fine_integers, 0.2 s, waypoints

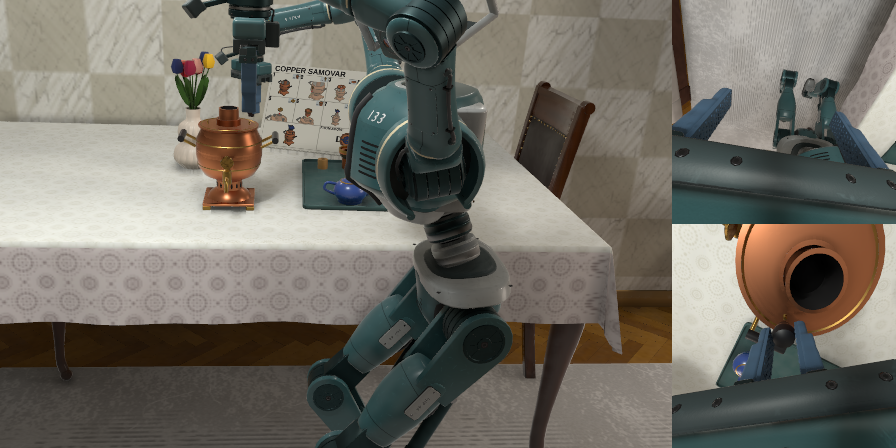R 358 -526 1043, 0 0 -100, 65 -76 -1, 24. L 352 224 1230, 0 0 -100, 0 -100 0, 110. Base. Camera 334 1353 1466, -11 -92 -37, -99 9 5
35805,-52556,104311,-29407,-10889,36,2429,35165,22365,123016,31416,24,11,11000,0,0,0

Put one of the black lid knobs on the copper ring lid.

36029,-52554,103811,-29407,-10893,34,1973,35168,22369,123015,31415,24,12,11000,9,11,0
